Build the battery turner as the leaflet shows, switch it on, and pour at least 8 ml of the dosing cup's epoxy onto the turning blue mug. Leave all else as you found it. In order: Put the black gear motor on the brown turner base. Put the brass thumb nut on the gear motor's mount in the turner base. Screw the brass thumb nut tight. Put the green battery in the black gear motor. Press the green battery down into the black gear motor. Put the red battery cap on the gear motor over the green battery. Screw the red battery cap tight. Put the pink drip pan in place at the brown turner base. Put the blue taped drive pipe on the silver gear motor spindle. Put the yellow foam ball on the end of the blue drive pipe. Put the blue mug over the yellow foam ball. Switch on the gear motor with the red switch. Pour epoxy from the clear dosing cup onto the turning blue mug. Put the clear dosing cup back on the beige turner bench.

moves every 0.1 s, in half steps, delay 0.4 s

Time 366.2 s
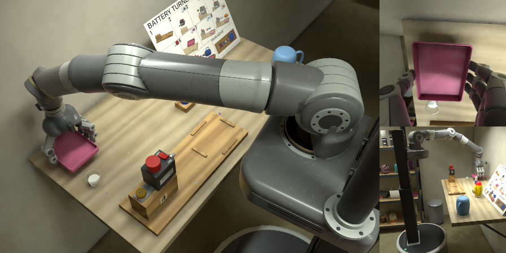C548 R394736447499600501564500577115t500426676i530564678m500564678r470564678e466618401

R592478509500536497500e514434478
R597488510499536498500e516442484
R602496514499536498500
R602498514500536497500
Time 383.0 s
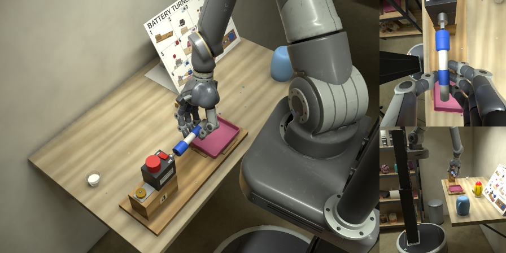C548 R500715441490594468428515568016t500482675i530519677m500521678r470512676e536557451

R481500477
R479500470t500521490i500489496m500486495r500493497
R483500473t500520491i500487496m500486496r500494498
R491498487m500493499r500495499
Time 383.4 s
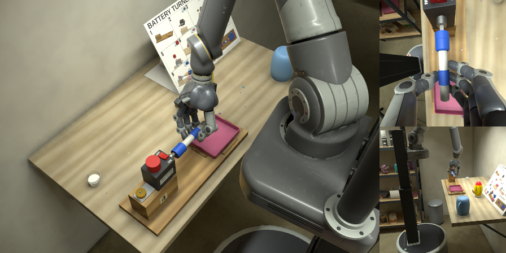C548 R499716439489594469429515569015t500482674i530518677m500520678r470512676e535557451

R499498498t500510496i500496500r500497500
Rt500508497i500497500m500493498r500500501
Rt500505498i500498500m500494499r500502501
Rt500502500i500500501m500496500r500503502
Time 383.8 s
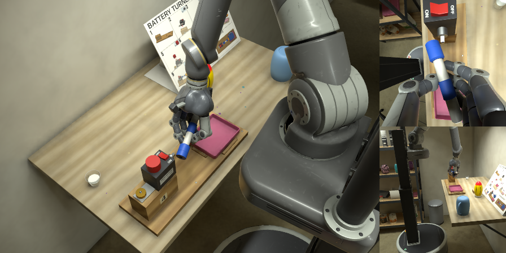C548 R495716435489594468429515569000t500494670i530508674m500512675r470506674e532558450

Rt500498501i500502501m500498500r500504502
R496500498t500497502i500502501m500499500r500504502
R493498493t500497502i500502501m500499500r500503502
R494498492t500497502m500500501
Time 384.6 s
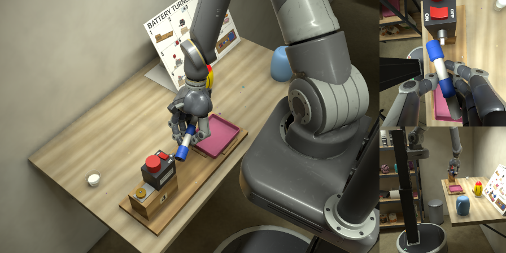C548 R494716434489594468429515569000t500490674i530511677m500512677r470510677e532557450

R502500503
R505500507t500499500
R505500507
R503500505
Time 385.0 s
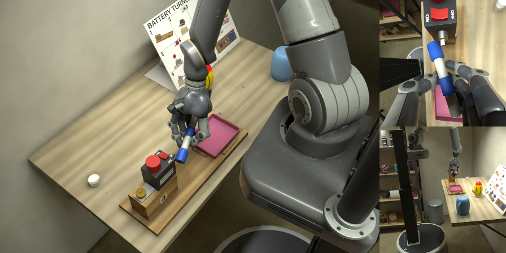C548 R494716434489594468429515569002t500487675i530513677m500512678r470511678e531557450

R502500503
hold
hold
R500498500
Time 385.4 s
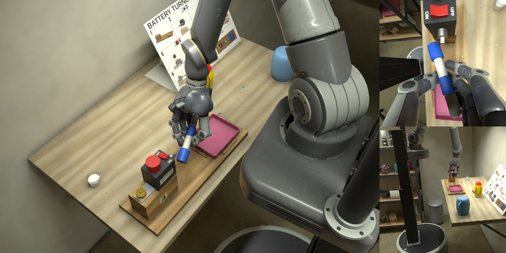C548 R495716435489594468429515569003t500486675i530513677m500512678r470511678e532557450

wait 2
R501500502
R502500503
hold
R502498503
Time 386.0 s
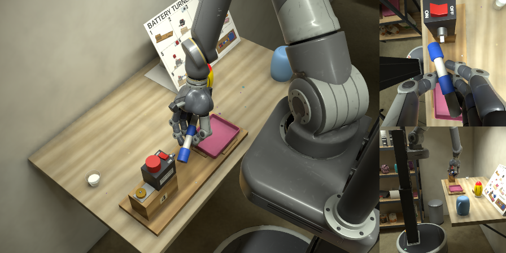C548 R495716435489594468429515569003t500486675i530513677m500512678r470511678e532557450

hold
hold
hold
R505500504
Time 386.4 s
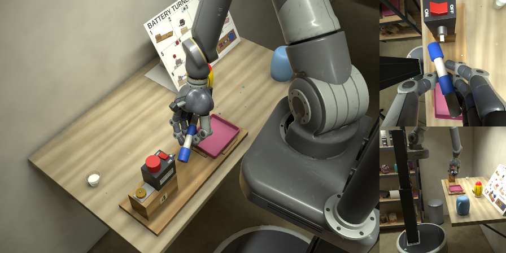C548 R496716436489594468429515569003t500486675i530513677m500512678r470511678e533557450

R510498510
R517498520
R520500525
R518500522
R512500514
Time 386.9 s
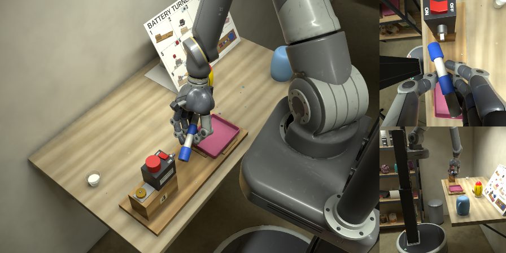C548 R497716436489594468429515569003t500486675i530513677m500512678r470511678e533557450

hold
R498500497
hold
hold
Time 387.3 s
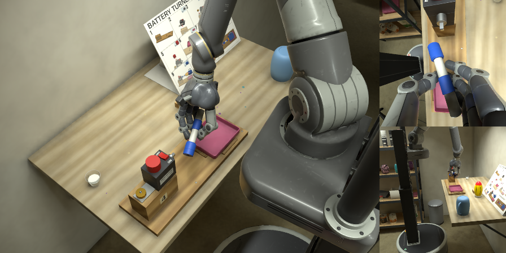C548 R500715441489594468429515569003t500485675i530513677m500512678r470511678e536557452

hold
R495500503
R489502508
R481504515
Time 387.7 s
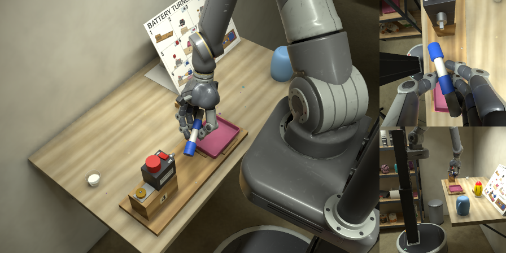C548 R500716441489594468429515569003t500485675i530513677m500512678r470511678e536557452

R476504524
R471504528
R466506531
R464508532
R462510534
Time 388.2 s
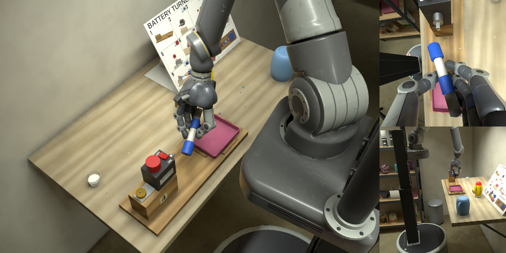C548 R498716443489594468429515569003t500485675i530513677m500512678r470511678e535558452

R458512534
R453514538
R451516539
R450518537
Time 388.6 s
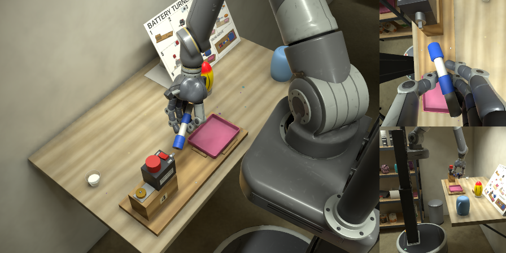C548 R491717450489594468429515569003t500485675i530513677m500512678r470511678e531562454

R451518539
R453518538
R455518536
R458520534
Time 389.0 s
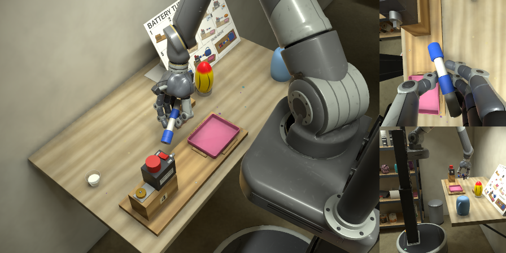C548 R481721458489594468429515568003t500485675i530513677m500512678r470511678e525568456

R466524531
R473530524
R481534515
R488538511
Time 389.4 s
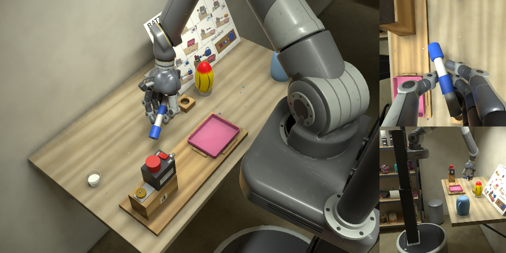C548 R470725466490594468429516568003t500485675i530513677m500512678r470511678e519576458

R491538509
R493534505
R497528502
R500524500
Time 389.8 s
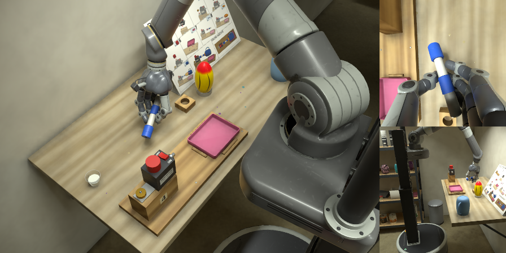C548 R464731471490594468429516568003t500485675i530513677m500512678r470511678e515585461

R500518500
R500514500
R500510500
R502506499
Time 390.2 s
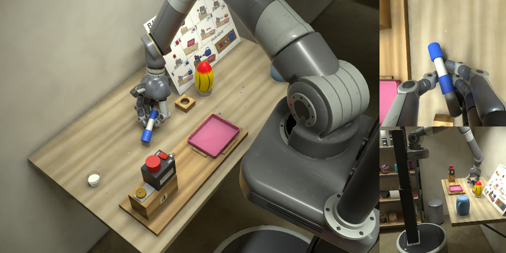C548 R463739473489594468429515568003t500485675i530513677m500512678r470511678e513592462

hold
hold
hold
R498502501504494499500
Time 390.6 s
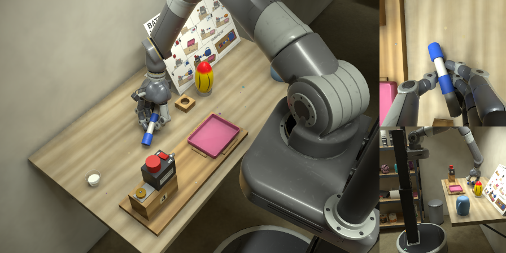C548 R463743473489594468429515569003t500485675i530513677m500512678r470511678e512595463

R498504501510488500500
R498502501513484501500t500499500i500501500m500501500r500501500
R498502501514480500500
R498504501516478499500t500498500i500502500m500502500r500503500
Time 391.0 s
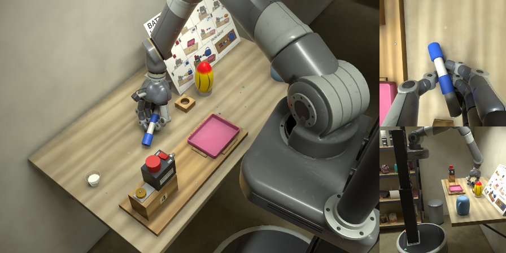C548 R463743473489594468429515569003t500485675i530513677m500512678r470511678e512595463

R497504502516478499500t500499500i500501500m500501500r500501500
R497504502516478499500t500495500i500505500m500506500r500507501
R498504501516478499500i500504500m500506500r500507501
R500504500516480499500t500491500i500508500m500511499r500512500
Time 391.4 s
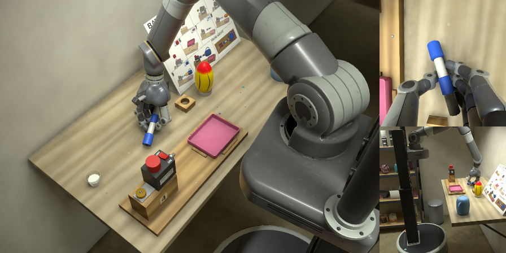C548 R463744473492597476421509561005t500485676i530514677m500513678r470511678e509593460

R498506501516480499500t500496500i500503501m500506500r500509501
R498506501513482498500t500493500i500506501m500506500r500513501
R498504501510484498500r500511501
R497504500509486499500t500494500i500506500m500504500r500514501
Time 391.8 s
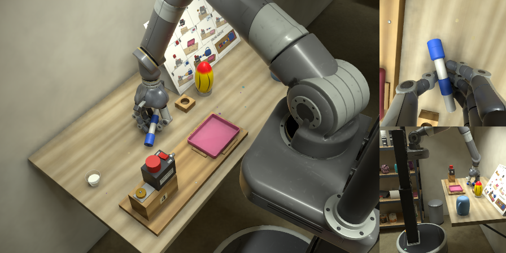C548 R462745474497599487412503547013t500481676i530517677m500517678r470515677e503591455

R499504498507490500500r500511501
Rt500493500i500506500m500505500r500511501
Rt500493500
R501502502500500500500t500493500i500504500r500504500
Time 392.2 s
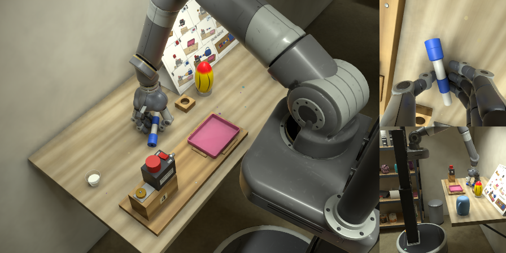C548 R462746474499600496406500535027t500474676i530523678m500525678r470525677e498590450

Rt500495500i500504500r500501500
Rt500498500i500501500r500503500
Rt500507499i500497499m500496499r500497499
Rt500516496i500492498m500492498r500492498
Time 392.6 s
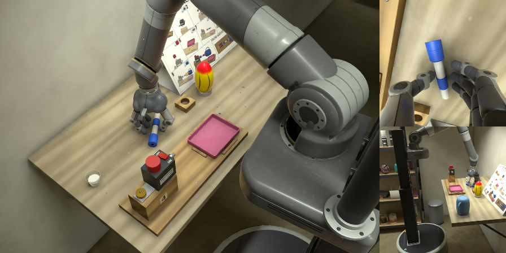C548 R462746474499600500405499530037t500469675i530528678m500529678r470536678e497589448

Rt500524493i500488497m500488497r500487498
Rt500520493r500489498
Rt500489504i500506502m500507502r500499502
Rt500484505m500508502
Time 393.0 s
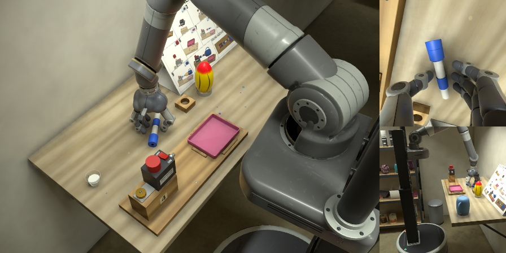C548 R462746474499600500405499530037t500468675i530529678m500529678r470537678e497589448

Rt500482505m500509502
Rt500491502m500505501
Rt500494501i500502500m500501500
R502504499m500498500
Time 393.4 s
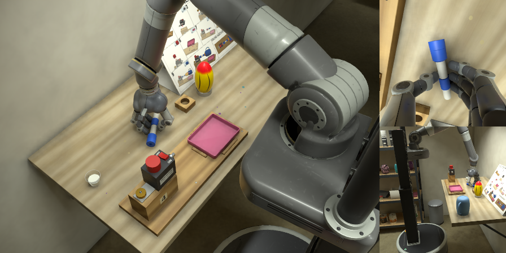C548 R462746474499600500405499530025t500477674i530523677m500526677r470530677e497589448

R502502499t500492500i500505500m500502500r500504500
R502498499t500488500i500508500m500506500r500507500
R502490499t500488500i500507500
R499480496504498499500t500496500
R500474490509494499500t500502500
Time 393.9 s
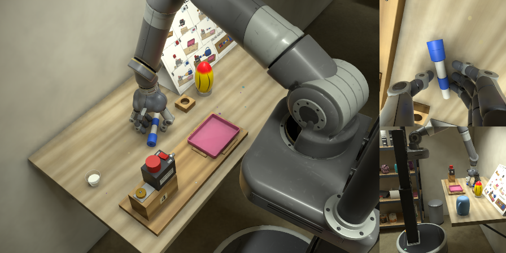C548 R462746475499600500405499530042t500467676i530530678m500532678r470530678e496589448

R498478480515490497500
R498486472523486494500
R495492469527484493500
R497492468527484493500e434496380
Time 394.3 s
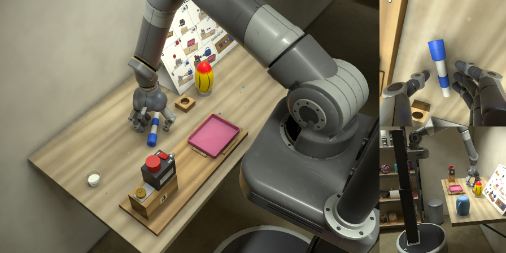C548 R462744474499600501405499530058t500456676i530537678m500537679r470537678e496587446

R500492468527484493500e438504373
R501494470528484495500e441516363
R500496476524488496500e453522377
R499498481518492495500e469524402
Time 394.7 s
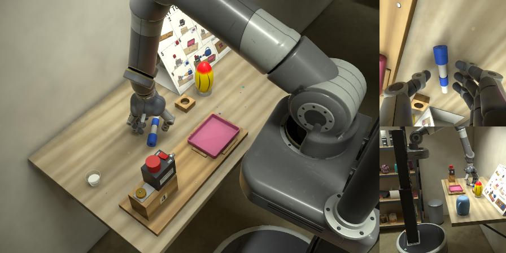C548 R462740469501599516402498520055t500459676i530538678m500537679r470537678e486582430

R500498490512494496500
hold
hold
hold
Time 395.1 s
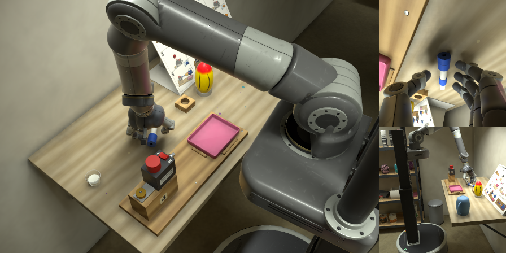C548 R462739463502594534400499509055t500459676i530538678m500537679r470537678e475584404

R498502501t500502500i500499500m500498500r500499500
R501504504493502500500t500503499m500498499r500498499
R500504510484502501500t500509498i500495499m500495499r500495499
R500502517477502502500t500504499i500498499m500498499r500498499
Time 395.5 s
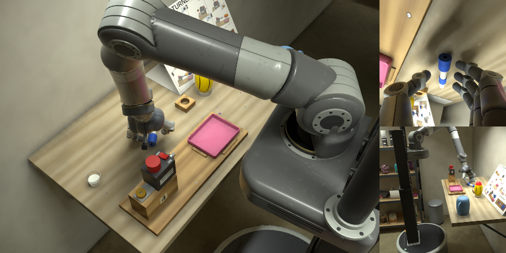C548 R462739462503592539400500506055t500459676i530538678m500537679r470537678e472586396

R501504519475502503500t500508498i500495499m500495499r500496499e552478627
R499504520473502504500t500498501i500500501m500501501r500501501e559488627
R500504517471502503500i500501501e569496627
R499504520469502505500r500502501e575506621
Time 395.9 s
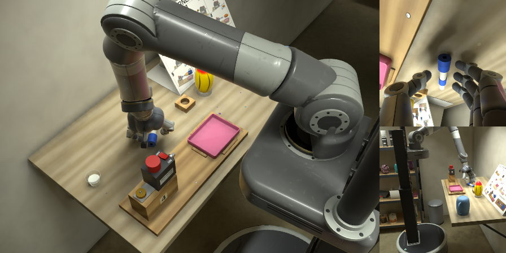C548 R461739463503594534400500507050t500462676i530536678m500535678r470535678e475584404

R500506522471504503500m500501500e573518612
R501508519472504502500e569526598
R499514513481502504500
R499520506
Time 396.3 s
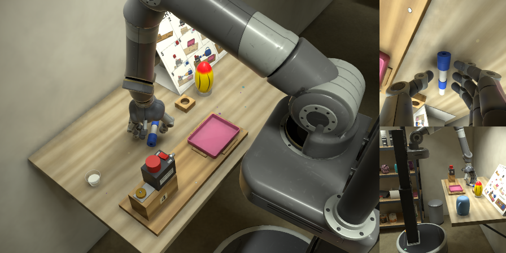C548 R461740466502599515400500509046t500465675i530534678m500534678r470534678e487581430

R500520500
R498514501498500501500
hold
R501502502
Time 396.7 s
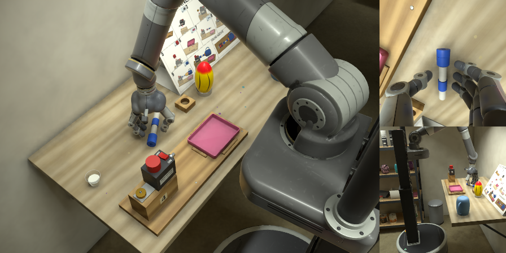C548 R461743470500600497401500511048t500463676i530535678m500535678r470535678e499586449

hold
hold
Rt500505500i500495500m500495500r500495500
R502502499
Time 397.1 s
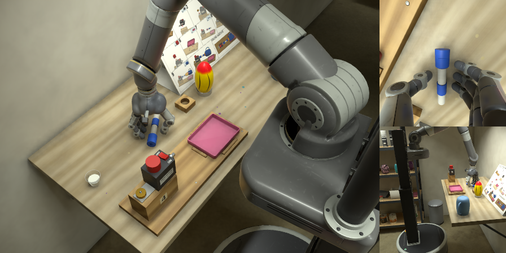C548 R461746470499600496401500511048t500463676i530535678m500535678r470535678e500589451

Rt500505500i500495500m500495500r500495500
Ri500499500m500499500r500499500
Rt500509498i500495499m500495499r500495499
Rt500516495i500491498m500491498r500491498
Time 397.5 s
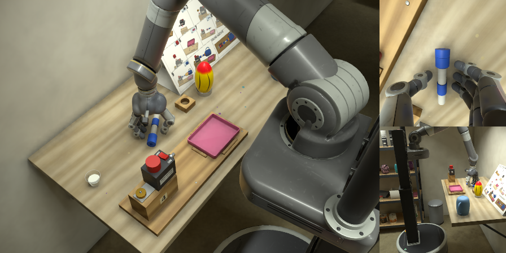C548 R461746470499600496401499511047t500464676i530534678m500534678r470534678e500589451

Rt500517495i500490498m500490498r500490498
Rt500521492i500488497m500488497r500487497
Rt500515494i500490497
Rt500513495i500488497m500492498r500489498
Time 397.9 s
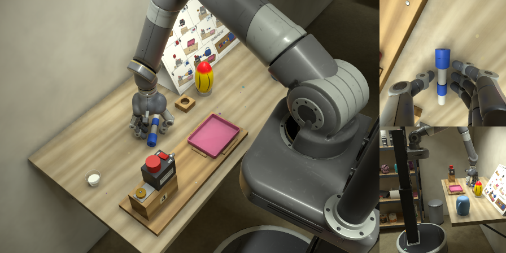C548 R461746470499600496401499511037t500469676i530530678m500530678r470531678e500589451

Rt500516494i500487496m500492498r500488497
Rm500492498
Rt500518493i500486496m500491497r500487496
hold
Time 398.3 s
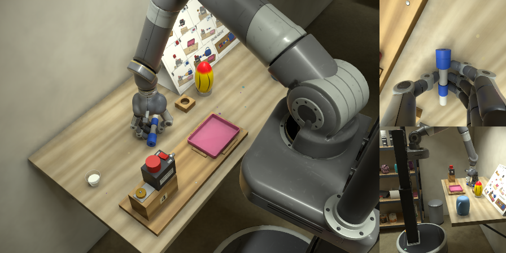C548 R461746470499600496401500511016t500481672i530524677m500520676r470524677e500589451

hold
hold
R500496500
R499490498
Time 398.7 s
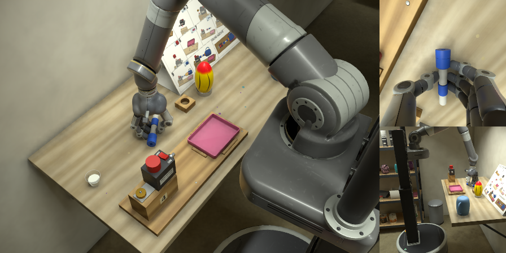C548 R461746470499600496401500511015t500481673i530523677m500519676r470523677e500589451

R499478498
R499468498
R500464500
R502470499
R502480499
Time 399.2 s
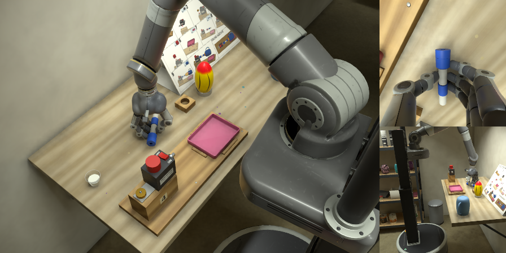C548 R461744470499600495401500511015t500481673i530522677m500519676r470523677e500588451

hold
hold
hold
R500486500
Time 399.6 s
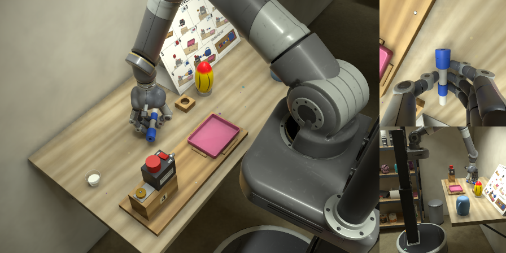C548 R461738470499600496401499511015t500481673i530522677m500519676r470523677e502583449

R500470500
R500448500
R502428499
R500416500
R502420499
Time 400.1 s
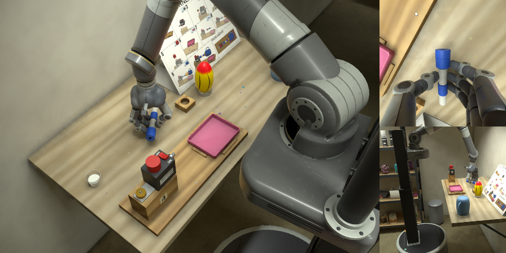C548 R461736470499600495401500511015t500481673i530522677m500519676r470523677e502581449

R501438502499500498500
R501462502
R498484501
hold
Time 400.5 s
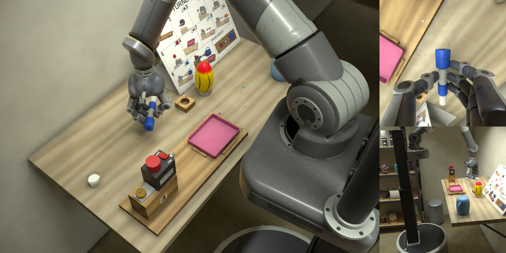C548 R461722470499600496401499511015t500481673i530522677m500519676r470522677e507570445

hold
hold
R500498500 B499500500
B491500500
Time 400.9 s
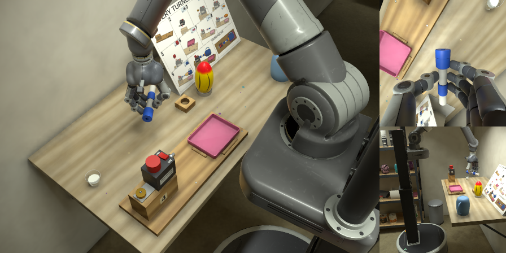C548 R462712470499600496401500511015t500481673i530522677m500519676r470522677e511564442

B477500500
B462500500
B452500501
B447500501
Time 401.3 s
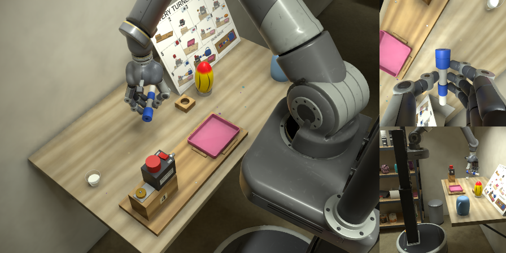C548 R462712470500600495401500511015t500481673i530522677m500519676r470522677e511564442

B449500501
B458500501
B471500500
B487500500
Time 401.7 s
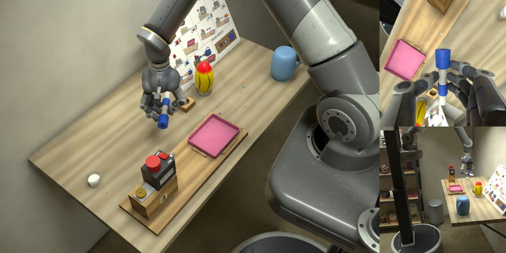C548 R477712460500600495401500511015t500481673i530522677m500519676r470522677e523564435

hold
hold
hold
hold
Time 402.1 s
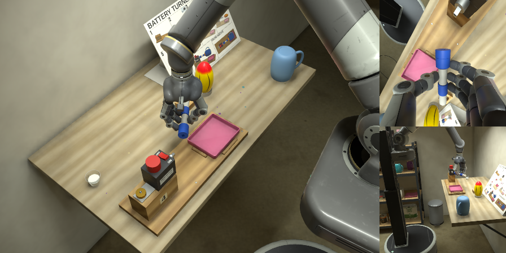C548 R491712451499600496401500511015t500481673i530522677m500519676r470522677e539564425

hold
hold
hold
hold
